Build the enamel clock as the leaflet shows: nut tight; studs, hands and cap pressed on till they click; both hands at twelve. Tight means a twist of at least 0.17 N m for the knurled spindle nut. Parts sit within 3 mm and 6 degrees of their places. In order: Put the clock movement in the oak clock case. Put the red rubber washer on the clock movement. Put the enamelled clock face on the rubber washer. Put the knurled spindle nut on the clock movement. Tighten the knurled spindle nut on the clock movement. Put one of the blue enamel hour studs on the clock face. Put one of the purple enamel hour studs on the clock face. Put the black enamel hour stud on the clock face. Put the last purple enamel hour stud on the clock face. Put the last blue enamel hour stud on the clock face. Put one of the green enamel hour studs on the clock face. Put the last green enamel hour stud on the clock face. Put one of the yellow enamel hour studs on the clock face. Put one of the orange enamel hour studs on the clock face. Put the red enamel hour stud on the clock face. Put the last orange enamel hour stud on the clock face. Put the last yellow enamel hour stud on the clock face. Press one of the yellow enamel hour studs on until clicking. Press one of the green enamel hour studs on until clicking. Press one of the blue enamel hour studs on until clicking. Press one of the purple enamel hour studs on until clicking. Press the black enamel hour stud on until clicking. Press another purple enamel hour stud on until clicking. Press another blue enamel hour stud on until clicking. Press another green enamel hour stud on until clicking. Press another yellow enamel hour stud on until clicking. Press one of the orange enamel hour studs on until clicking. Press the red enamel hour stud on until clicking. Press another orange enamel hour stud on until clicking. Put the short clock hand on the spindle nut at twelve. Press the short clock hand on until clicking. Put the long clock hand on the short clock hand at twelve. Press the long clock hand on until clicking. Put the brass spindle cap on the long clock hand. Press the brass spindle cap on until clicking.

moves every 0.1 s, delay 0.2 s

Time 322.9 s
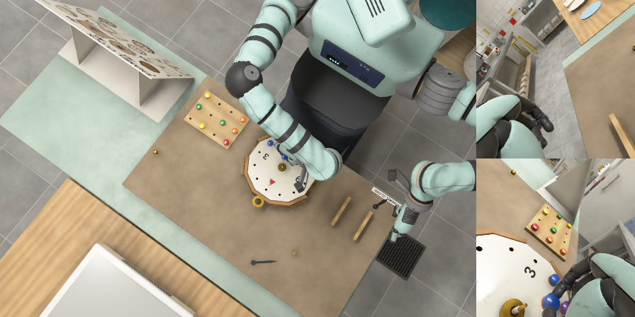C576 R542802322499600501432499573006t515525590i515551592m505538553e510738354 L608787272500600500527500596024t514486590i513435592m505464562e688732306

R522511490499496499500
R510514496498498500500e510516495
R502513500
R499508501
hold
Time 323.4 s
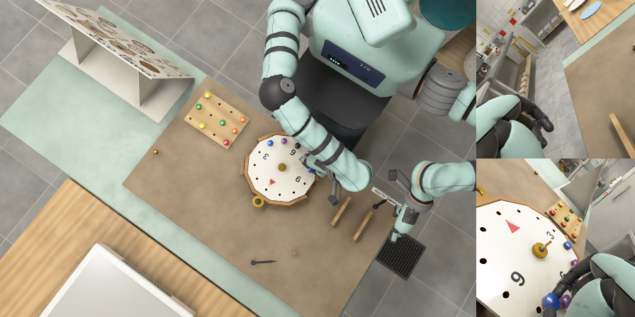C576 R559808314499600500424499565006t515525590i515551592m505538553e528743347 L608787272500600500527500596024t514486590i513435592m505464562e688732306

hold
hold
hold
hold
R499498502
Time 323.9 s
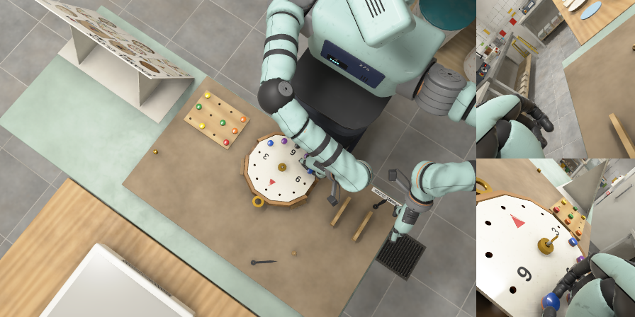C576 R559809314499600499424500565006t515525590i515551592m505538553e528743347 L608787272500600500527500596024t514486590i513435592m505464562e688732306

hold
hold
hold
R500500504
R500502505
hold
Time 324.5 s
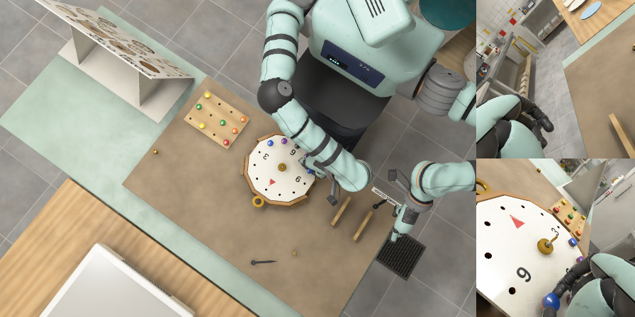C576 R559809315499600499424500565006t515525590i515551592m505538553e527744347 L608787272500600500527500596024t514486590i513435592m505464562e688732306

R500500502
hold
R501500502
R501499503
R499498503t502510496i502489494
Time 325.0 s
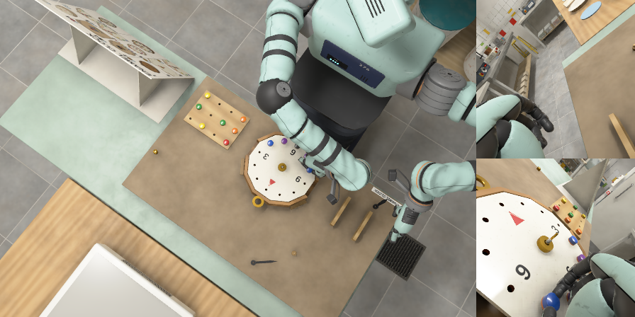C576 R559810315499600499424500565006t515525590i515551592m505538553e527744347 L608787272500600500527500596024t514486590i513435592m505464562e688732306

R498498502
R498499501
R499500501
R500500501
R500500501
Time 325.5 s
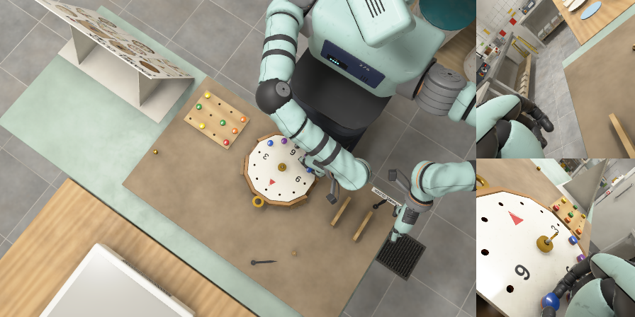C576 R558810316499600499424500565006t515525590i515550592m505538553e526744347 L608787272500600500527500596024t514486590i513435592m505464562e688732306

R500500501
R500500502
hold
hold
Rt500508497i501492496
Rt500503499i500497499
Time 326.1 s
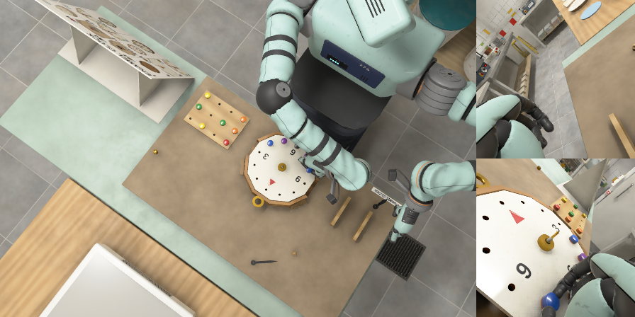C576 R559811316499600499424500565006t516525590i515550592m505538553e527745347 L608787272500600500527500596024t514486590i513435592m505464562e688732306

Rt500499500i500501500
hold
Rt500498500i500502500
Rt500497500i500503500
Rt499494501i499507500m500500501
Rt499495500m500499505
Rt499499500m500500505
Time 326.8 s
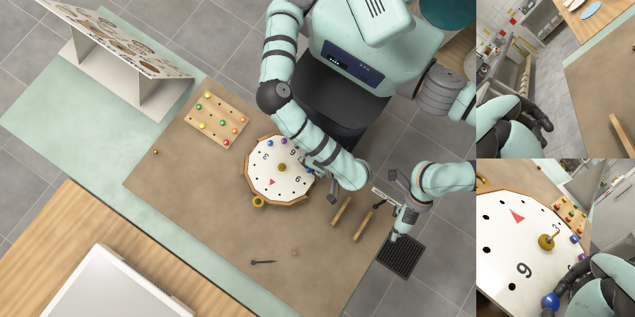C576 R559811315499600499424500565010t515523591i515553592m505538553e527745347 L608787272500600500527500596024t514486590i513435592m505464562e688732306

Rm500500505
R499497501m500500505
R498488502
R493479505500502500500
R476482516500506500500m500500501
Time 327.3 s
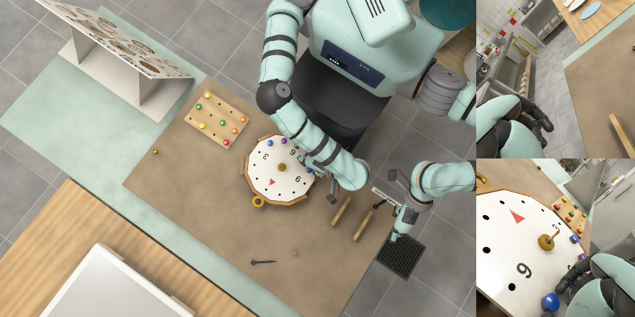C576 R558811315499600499424500565016t514520591i514559592m505537559e527745347 L608787272500600500527500596024t514486590i513435592m505464562e688732306

R459491526500510500500
R452496530501513500500m500500501e447502520
R451497530501513500500e450504523
R451498530501513500500e452502528
R452500531501513500500e454503532
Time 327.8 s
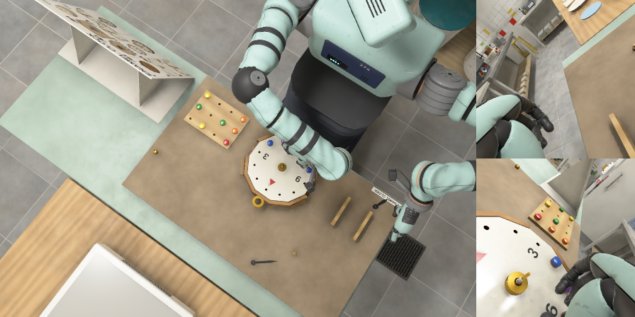C576 R541804326500600499436501576015t514520591i514559592m505537562e503741357 L608787272500600500527500596024t514486590i513435592m505464562e688732306

R453500531501513500500e459502534
R454499530501513501500e464502535
R455500531501513501500e467501538
R457503532501513500500
R457506531501512500500
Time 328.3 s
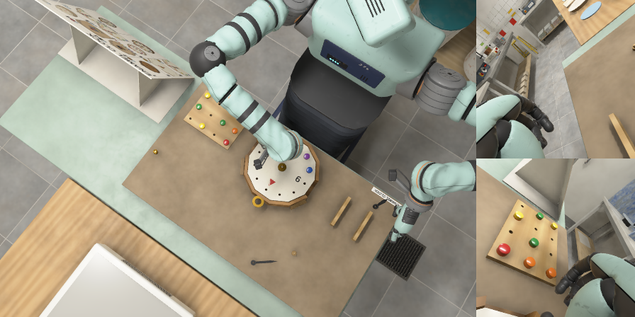C576 R515804342500600499456501590015t514520591i514559592m505537563e480742377 L608787272500600500527500596024t514486590i513435592m505464562e688732306

R458509528501510501500
R469513520501506501500
R481516511
R491510504
hold
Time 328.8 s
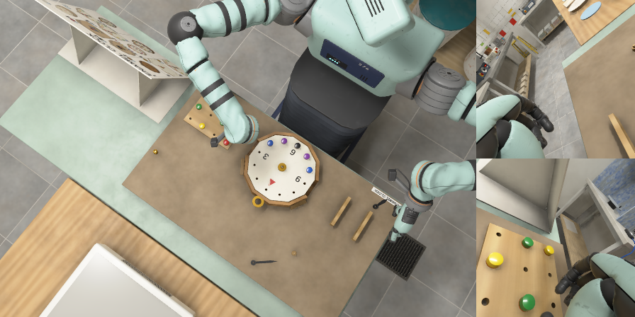C576 R496809354500600500471500596015t514520591i514559592m505537563e471743392 L608787272500600500527500596024t514486590i513435592m505464562e688732306

hold
hold
hold
hold
R501499501
hold
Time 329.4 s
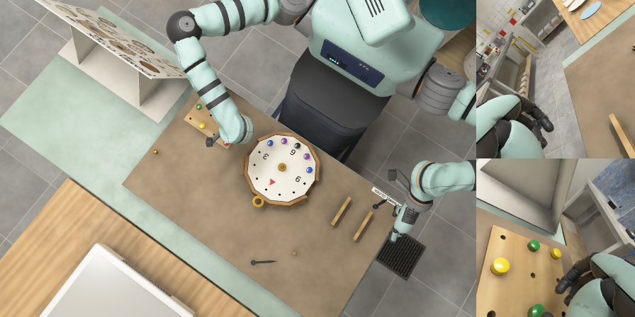C576 R493812355500600500472499596015t514520591i514559592m505537563e471744393 L608787272500600500527500596024t514486590i513435592m505464562e688732306

hold
hold
R501505498499500500500
R501511496
R501512497
R501510499
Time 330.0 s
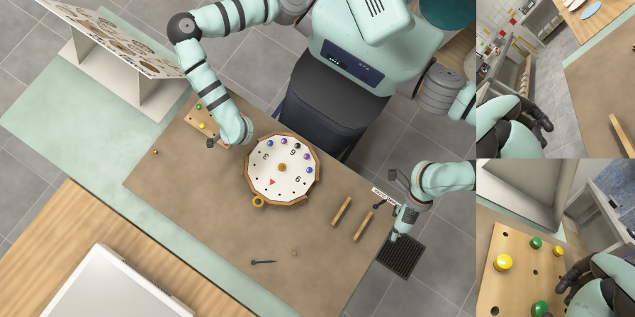C576 R494814354499600500472500596015t514520591i514559592m505537563e471745392 L608787272500600500527500596024t514486590i513435592m505464562e688732306

R500505501
R500501502
hold
hold
Rt500503500i500497500
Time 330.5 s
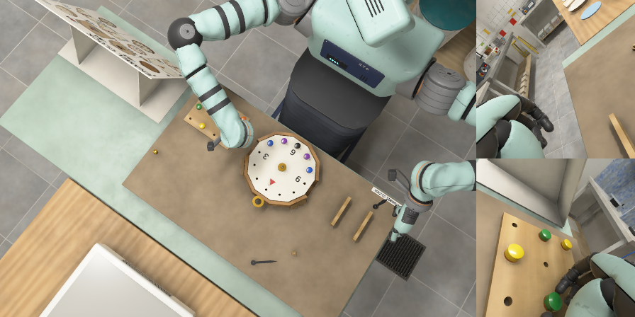C576 R494818354500600500472500596015t514520591i514559592m505537563e471748391 L608787272500600500527500596024t514486590i513435592m505464562e688732306

Rt500505500i501495500
Ri501495500
Ri501495500
Ri500495500
Rt500501500i500495500
Rt500500499i500498499
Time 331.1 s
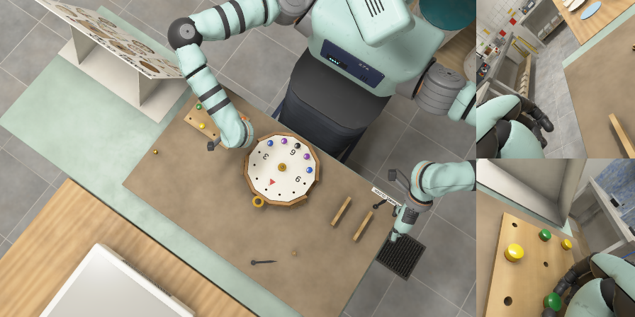C576 R494818354500600500472500596007t514525591i515552592m505537563e471748391 L608787272500600500527500596024t514486590i513435592m505464562e688732306

Rt500504497i501495496m500500497
Rt501509495i502491494
hold
Rt501510496i502489495m500500497
hold
Rm500500497
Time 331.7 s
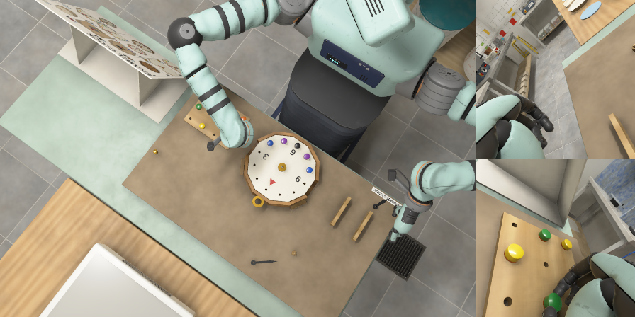C576 R494818354500600500472500596006t515526590i515552591m505537560e471748391 L608787272500600500527500596024t514486590i513435592m505464562e688732306

Rm500500497
hold
R500497500
R500486500m500500498
R501472499
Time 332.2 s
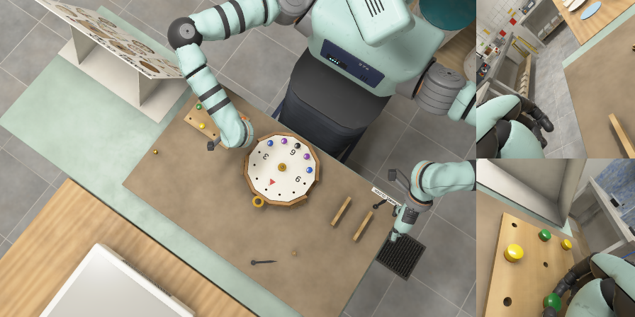C576 R494818354500600500472500596006t515526590i515551592m506537555e471748391 L608787272500600500527500596024t514486590i513435592m505464562e688732306

R505461496500499500500
R511458492500497500500m500501499
R525471481500494500500
R538487469500492500500e523497460
R544496465501491500500e528503455
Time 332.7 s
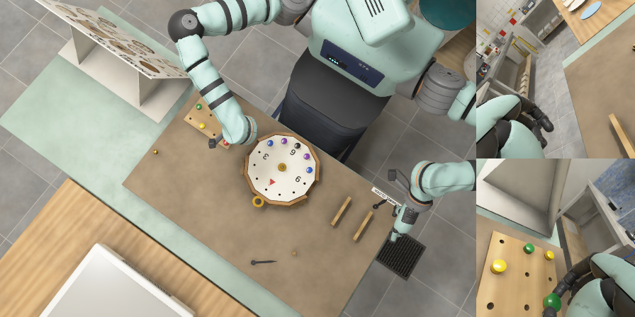C576 R496803351500600499470501595006t514526590i515551592m506537554e473738390 L608787272500600500527500596024t514486590i513435592m505464562e688732306

R545498466500490499500e532503457
R544498467499490499500e535504460
R543499468499490500500
R543499467499490500500
R543499465499490500500
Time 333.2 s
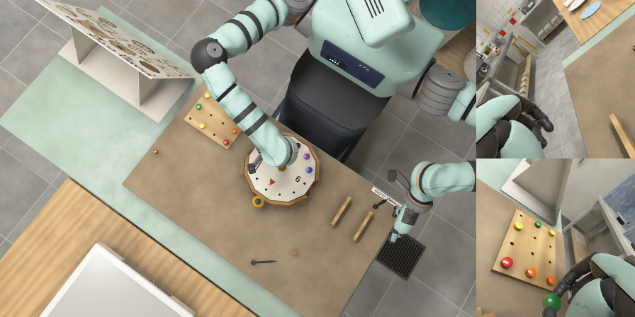C576 R519799333500600500454500589006t514526590i515551592m506538553e489737368 L608787272500600500527500596024t514486590i513435592m505464562e688732306

R543500465499490499500
R541500467499490499500
R542500468499490500500
R541501471498490500500
R529509481498493499500e536518490
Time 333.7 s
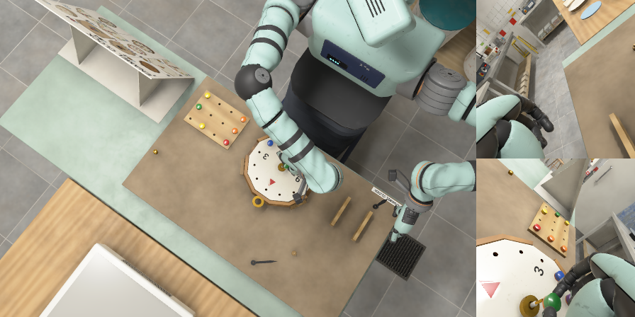C576 R545800312500600501437499577006t514526590i515551592m506538553e524737350 L608787272501600500527500596024t514486590i513435592m505464562e688732306

R514517491e515525493
R502520497499499500500e505520497
R498518500
R499510501
hold
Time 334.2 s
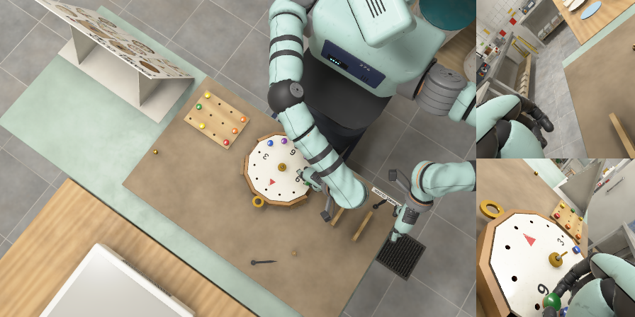C576 R555806304500600501431499572006t514526590i515551592m506538553e534744347 L608787272500600500527500596024t514486590i513435592m505464562e688732306

hold
hold
R499499502
hold
R499499503
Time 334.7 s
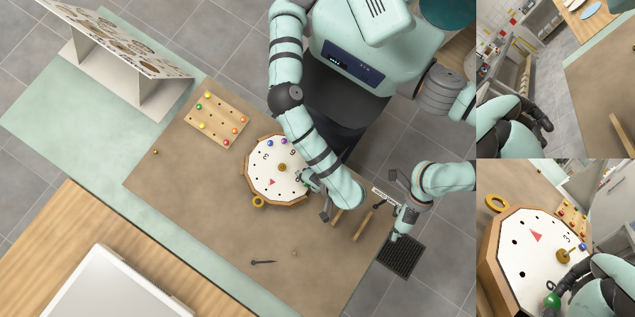C576 R555809304499600500430500572006t514526590i515551592m506538553e534746346 L608787272500600500527500596024t514486590i513435592m505464562e688732306

R499499504
R499499504
R499499503
hold
hold
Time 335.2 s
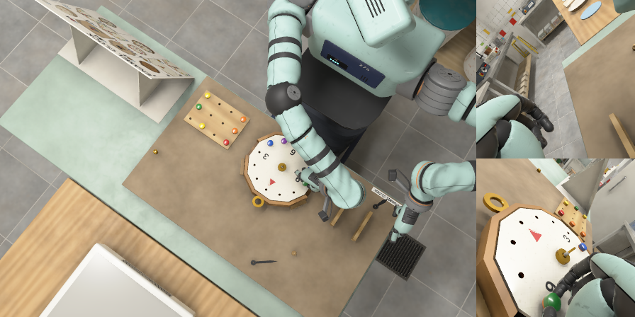C576 R555810305500600500430500572006t514526590i515551592m506538553e532746346 L608787272500600500527500596024t514486590i513435592m505464562e688732306

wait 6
R500498503
hold
hold
hold
R499500502
R499501502
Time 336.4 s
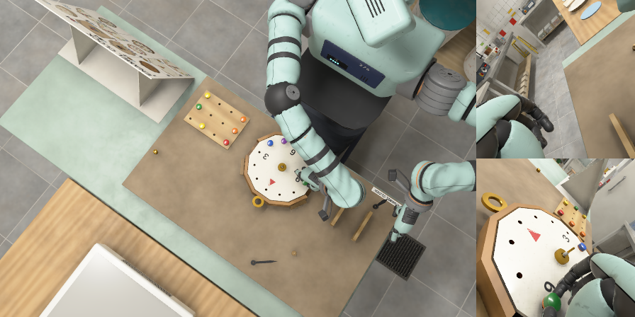C576 R555810305500600500430500572006t514526590i515551592m506538553e532746346 L608787272500600500527500596024t514486590i513435592m505464562e688732306

R499501501
hold
R500499502
R501499503
hold
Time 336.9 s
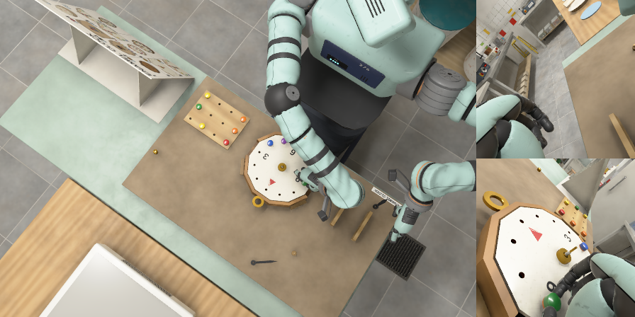C576 R555810305500600500430500572006t514526590i515551592m506538553e532747346 L608787272500600500527500596024t514486590i513435592m505464562e688732306

R499499503
R498499502
R498499501
R499499501
R500500501
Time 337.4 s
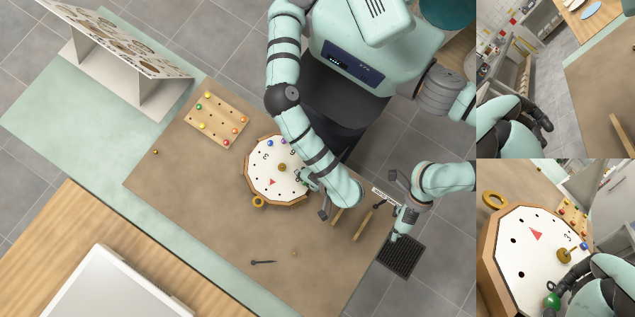C576 R554811305500600500430500572006t515525590i515551592m506538553e532747346 L608787272500600500527500596024t514486590i513435592m505464562e688732306

hold
R500500502
hold
hold
Rt501507497i502492495
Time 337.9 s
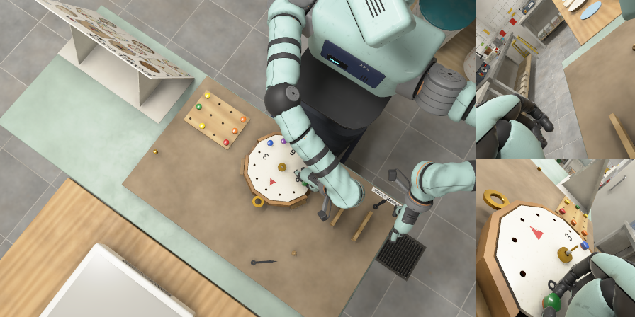C576 R555811305499600500430500572006t515525590i515551592m506538553e532747346 L608787272500600500527500596024t514486590i513435592m505464562e688732306

Rt500502499i500497498
Rt500499500i500501500
Rt500498500
Rt500498500i500502500
Rt500497500i500502500
Rt499494501i499507500m500500501
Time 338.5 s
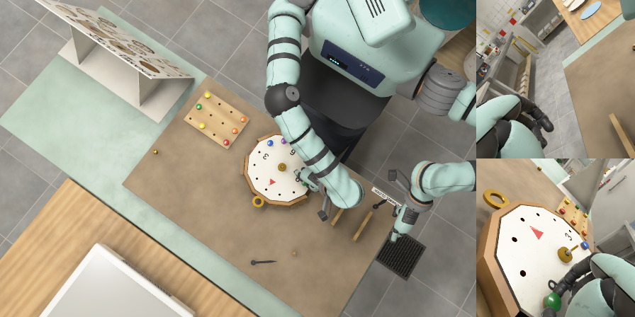C576 R555811305500600500430500572009t515524590i515552592m506538553e532747346 L608787272500600500527500596024t514486590i513435592m505464562e688732306

Rt499496500i499506500m500499504
Rt499499500i499504500m500498506
Rt500501500m500499506
R500496502m500500505
R500486502
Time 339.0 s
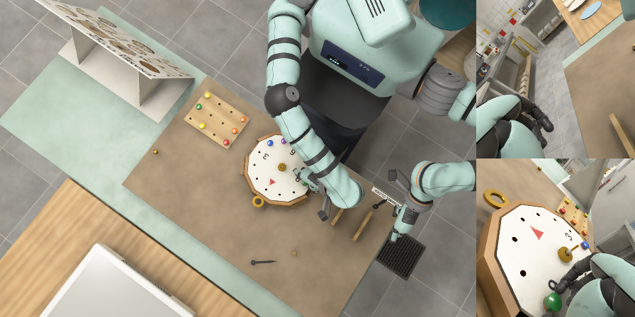C576 R555811305500600500430500572015t514520590i514559592m506536559e532747346 L608787272500600500527500596024t514486590i513435592m505464562e688732306

R498477503m500500502
R488474511500502500500
R475476520500505500500
R464485527500507500500
R459495531500508500500
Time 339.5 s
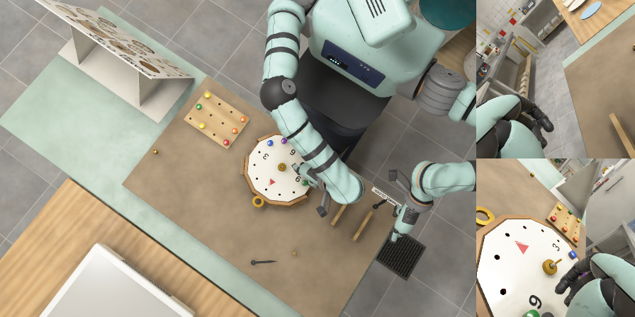C576 R551802308499600500432500573015t514520591i514559592m506536562e529741348 L608787272500600500527500596024t514486590i513435592m505464562e688732306

R458500534501508500500e449502521
R459500535501508500500e452506523
R458501534501508500500
R457501533501508500500
R457501534501509500500
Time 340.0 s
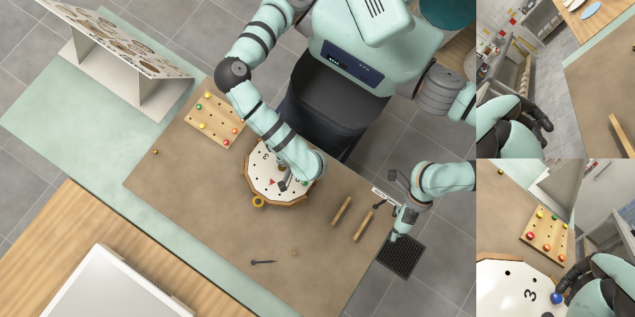C576 R527800326500600499444501583015t514520591i514559592m506536562e496739361 L608787272500600500527500596024t514486590i513435592m505464562e688732306

R458500534501509500500
R459500534501508500500
R459499535501508500500
R458498535501508501500
R458498535501508501500e478498543
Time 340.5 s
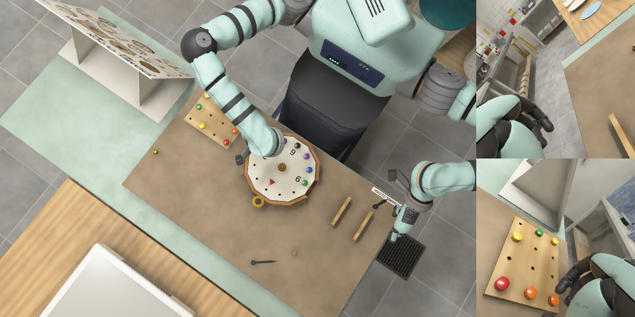C576 R504801344500600499457501590015t514520591i514559592m506536562e478737382 L608787272500600500527500596024t514486590i513435592m505464562e688732306

R458498534501508500500
R459499533501508500500
R463511530501506501500
R470523526500504501500
R479525519
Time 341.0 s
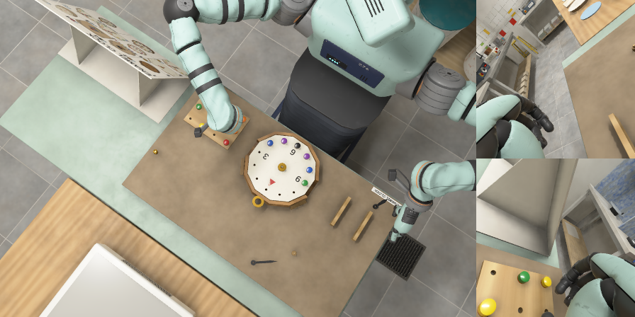C576 R484801360500600499470501595015t514520591i514559592m506536562e470736401 L608787272500600500527500596024t514486590i513435592m505464562e688732306

R487520512
R495511506
hold
hold
R500498501500500500500
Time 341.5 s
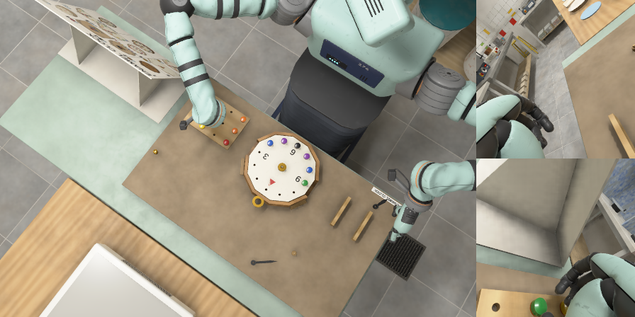C576 R476812367500600500472500596015t514520591i514559592m506536562e466741410 L608787272500600500527500596024t514486590i513435592m505464562e688732306

hold
R500500501
R499505501
R497510501501500500500
R497511501
R499510501
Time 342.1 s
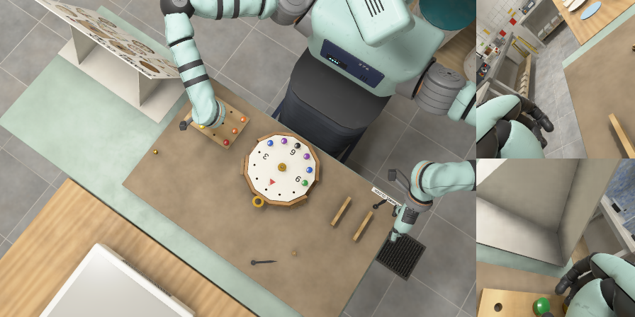C576 R475813367500600500472500596015t514520591i514559592m506536562e466742410 L608787272500600500527500596024t514486590i513435592m505464562e688732306

R501505501
hold
hold
R500499501
Rt500503500i500497500
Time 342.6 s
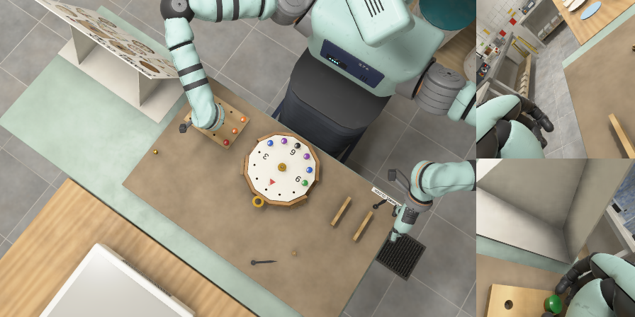C576 R474817367500600501472499596015t514520591i514559592m506536562e466744408 L608787272500600500527500596024t514486590i513435592m505464562e688732306

Rt501505500i501495500
Ri501495500
Ri501495500
Ri500495500
Rt500501500i500495500
Rt499499499i500498499
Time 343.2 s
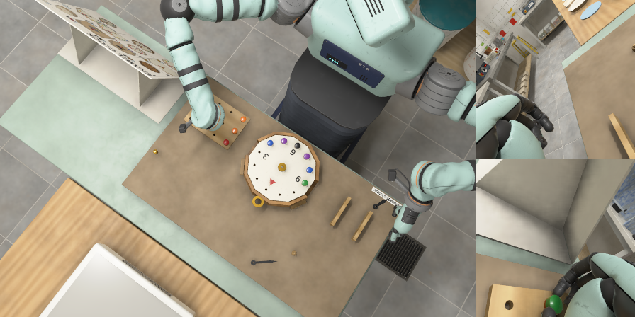C576 R474817367500600501472499596007t515525591i515552592m506536562e466744408 L608787272500600500527500596024t514486590i513435592m505464562e688732306

Rt500503498i501496497m500500499
Rt500507496i501493495m500500497
Rt501509497i502492496
Rt501508497m500500497
Rt501504498i501495498m500500497
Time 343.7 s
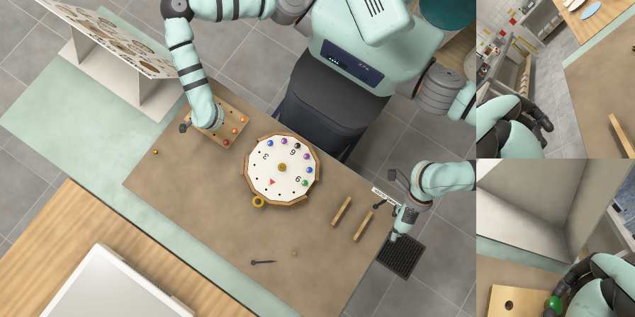C576 R474817367500600501472499596006t514525590i515551591m506536560e466744408 L608787272500600500527500596024t514486590i513435592m505464562e688732306

hold
Rm500500497
R500499500t500504499
hold
Ri501494497m500500498
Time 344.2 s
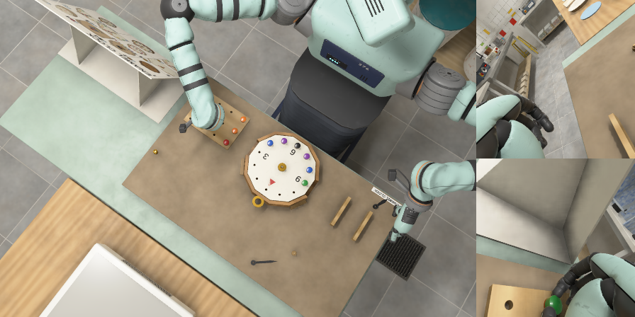C576 R474817367500600501472499596006t515525590i515551592m506536555e466744408 L608787272500600500527500596024t514486590i513435592m505464562e688732306

hold
Rm500501498
R501491500
R501479500t501506498i501493497m500501499
R508474493t501507497i501492496
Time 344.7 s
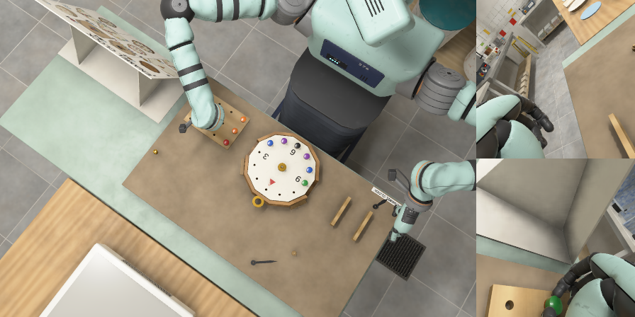C576 R474816367500600501472499596007t515525590i515551592m506537553e466744408 L608787272500600500527500596024t514486590i513435592m505464562e688732306

R521476482
R533484473t501508497
R540493467500500500500i502491495
R544497466t501509496i502490495
R544497467t501511495i502489494e516512458
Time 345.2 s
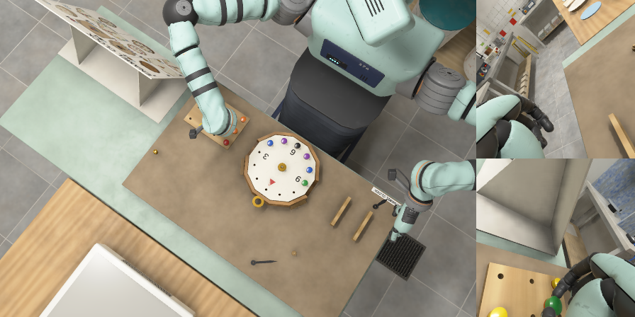C576 R485807358499600501472499596007t515525590i515551592m506538553e469739401 L608787272500600500527500596024t514486590i513435592m505464562e688732306

R543498468
R543499469
R543500469
R542500468
R534502473
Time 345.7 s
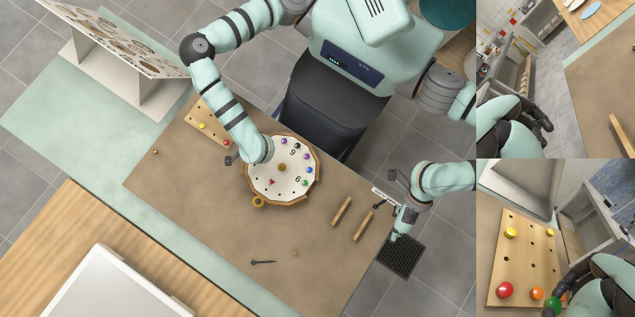C576 R509806339499600501472499596007t515525590i515551592m506538553e479744377 L608787272501600500527500596024t514486590i513435592m505464562e688732306

R521505483
R509505492
Rt500509496i502491495
R499500501t500505498i501494497
Rt500504498i501495497
